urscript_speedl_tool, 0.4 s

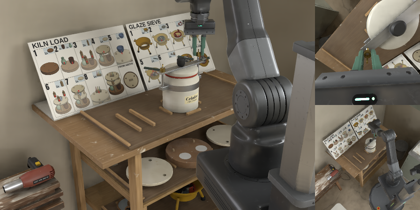R 151 441 1405, 0 100 0, -100 0 -3, 18. Base. Camera 1473, 0 43 90, 100 1 0

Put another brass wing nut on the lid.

speedl(in_tool([0.001, 0.002, 0.038, -0.01, 0.00, 0.19]), a=5)
rq_move(255)
set_base([0.000, 0.000, 0.000])
